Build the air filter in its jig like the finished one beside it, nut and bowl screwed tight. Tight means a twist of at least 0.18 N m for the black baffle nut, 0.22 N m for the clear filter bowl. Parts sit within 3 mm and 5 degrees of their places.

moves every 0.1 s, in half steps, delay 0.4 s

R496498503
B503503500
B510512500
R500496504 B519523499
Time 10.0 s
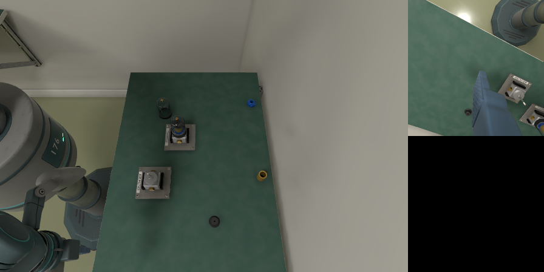C562 R433642251500600500483500599090e387504291

B528534499
B534541499
B537545499
B537544499
B534541499
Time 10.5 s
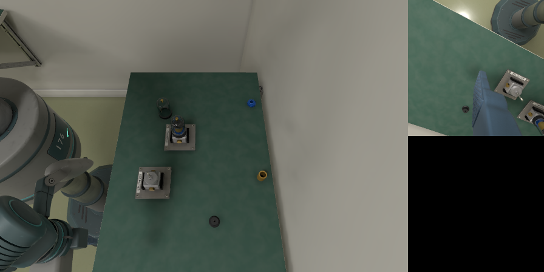C562 R438642260500600500483500599090e392504301

B528535499
B521525499
B511513499
hold
hold
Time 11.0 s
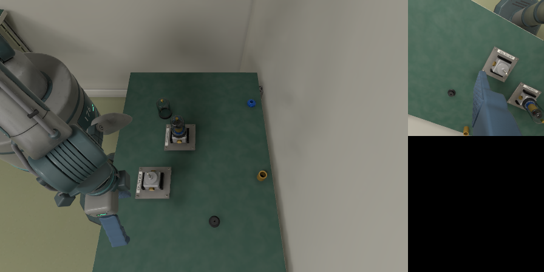C562 R453642287500600500484500599090e406504325

hold
hold
hold
hold
hold
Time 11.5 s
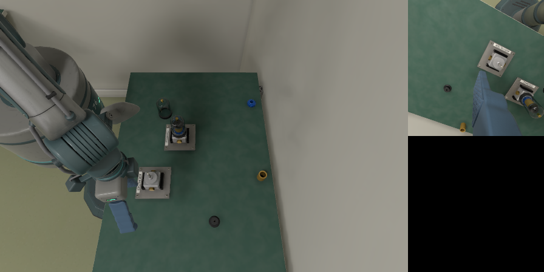C562 R454642288500600500484500599090e408504329

hold
hold
hold
R498496503e498508503
Re493512508
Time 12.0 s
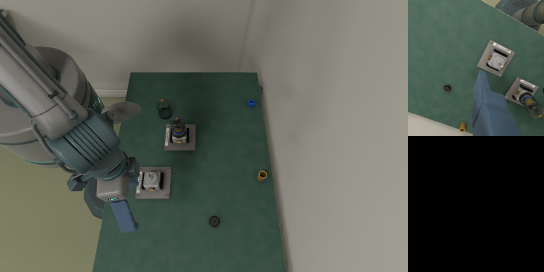C562 R454642288500600500484500599090e408504329

Re491514509
Re490516510
R497496501e487518511
Re486522513
Re486524513
Re485526515
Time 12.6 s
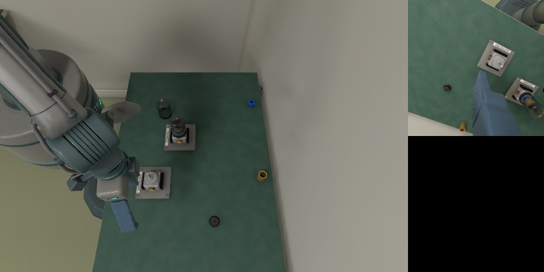C562 R454642289500600500484500599090e406507331

Re482528515
Re482530515
Re482532515
Re482532515
Re485534515
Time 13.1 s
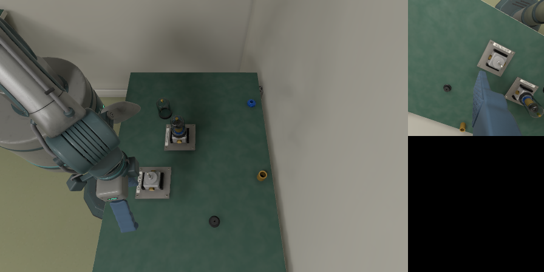C562 R454642288500600500484500599090e402513335

Re485534515
Re486534513
Re486534513
Re487534511
Re487534511
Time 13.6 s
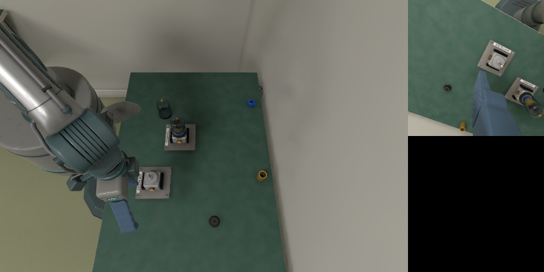C562 R454642288500600500484500599090e396521339

Re487536511
Re487538511
Re491532509
Re494526506
Re496520503
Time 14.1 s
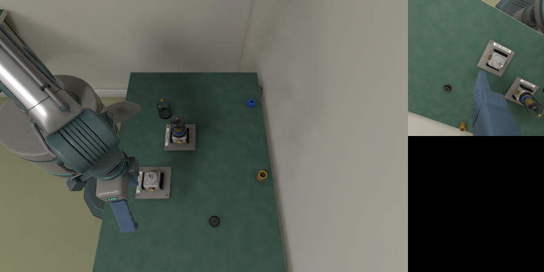C562 R454642289500600500484500599090e392530343

R497500501e498518503
hold
R496500503
Re500506500
hold
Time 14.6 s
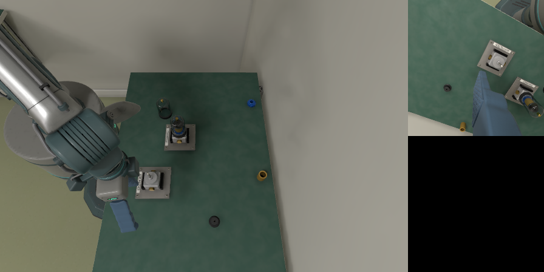C562 R454642288500600500484500599090e390537345

R499498502
hold
hold
R504502514500500500462
R514508528
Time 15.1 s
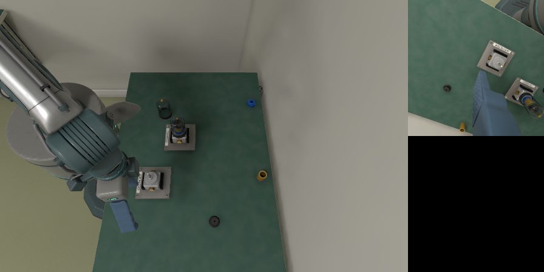C562 R454642288500600500484500599090e389538346

R534516549
R553524569500498500500
R568534584503496499500
R572540593503494499500
R571542595503494499500
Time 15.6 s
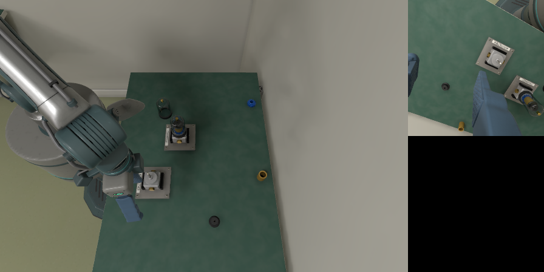C562 R458644294500600500484500599052e391538347

R570540596503494499500
R568540600504494497500
R567540602504494497500
R567542602504494497500
R571544599505494498500
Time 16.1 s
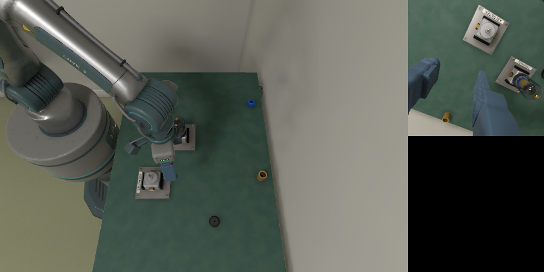C562 R478655317498600501480499598052e404542349

R574540601504494500500
R576536602503494499500
R574534601504494497500
R571536599504494497500
R572540597504494497500
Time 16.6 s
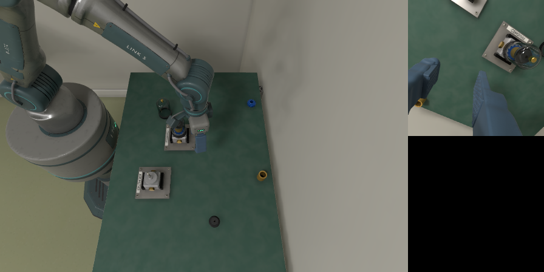C562 R497666344498600503474496597052e420549355

R573542598504494497500
R574540597504496500500
R571536595504494500500
R570538592504494497500
R570540592504494497500
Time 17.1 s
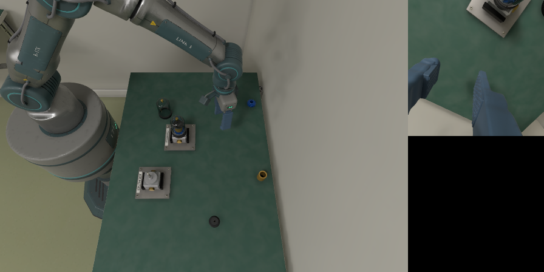C562 R517677370497600505469495595052e438562365

R572544593504494497500
R571548590
R563552583503496499500
R551552572
R530544544
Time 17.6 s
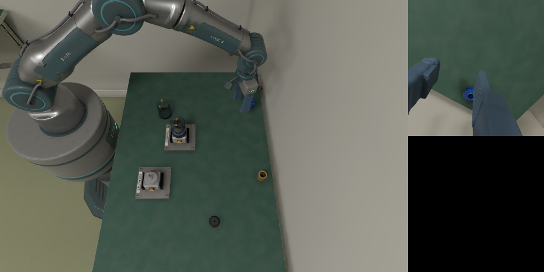C562 R537688395496600507464492593052e454582377

R513532518
R503514502
hold
hold
hold
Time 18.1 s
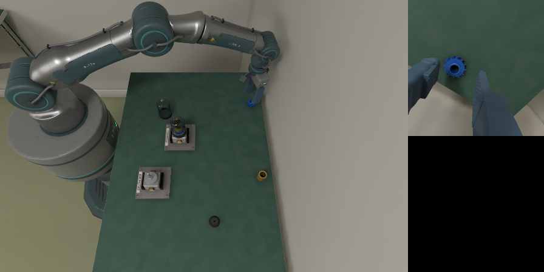C562 R548700410496600507463492592052e463604386

hold
hold
R496496500
R494494499
hold
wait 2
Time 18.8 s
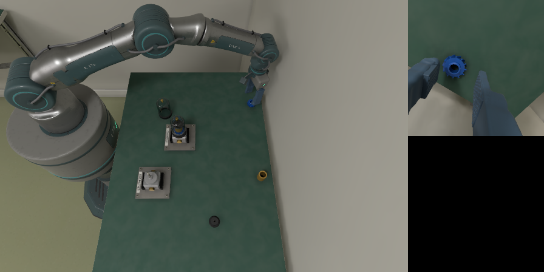C562 R548701410496600508463491592052e463605385

R501508494
R505520487
R505532487
R503534490
R501528494
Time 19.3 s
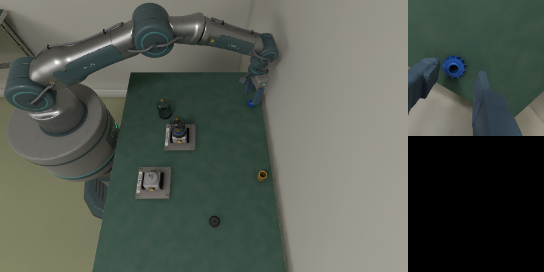C562 R548701410496600508463491592052e463605385

R498518495
R497508496
R497502498
hold
hold
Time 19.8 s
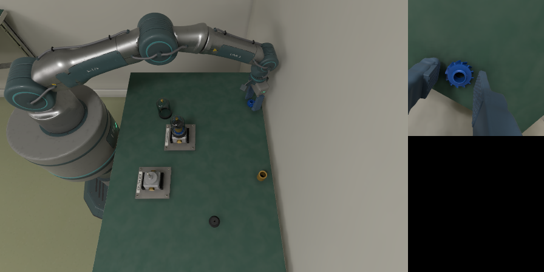C562 R550710408496600508463491592052e465611384

hold
R498496499501500498484
hold
hold
hold
R496490500
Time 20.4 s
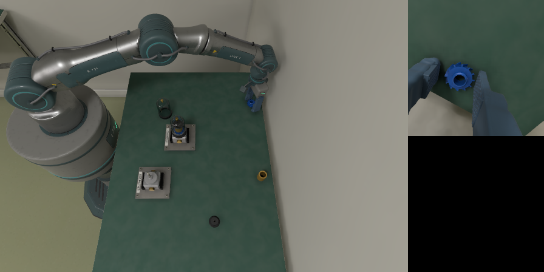C562 R550710408497600508463491592052e465610384

R496476500
R489452491500500500495
R478430478
R461418460
R439422441
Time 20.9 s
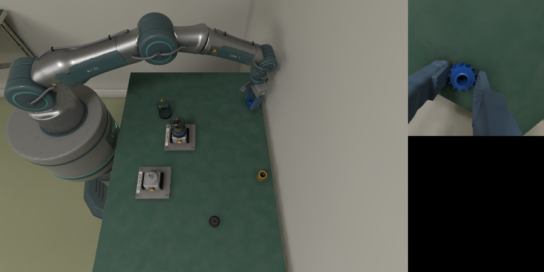C562 R550708408497600508463491592039e464609384

R422434427
R411448418
R405458415
R404460417
R404460417
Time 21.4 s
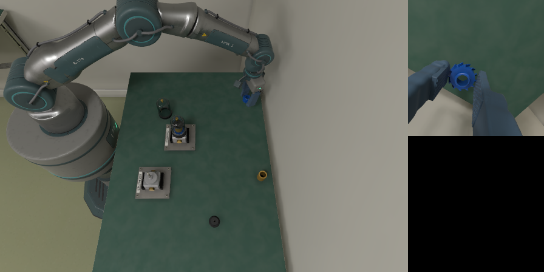C562 R538690396498600509463491592039e454583377

R407462416
R408462414
R408460414
R410458415
R410458415
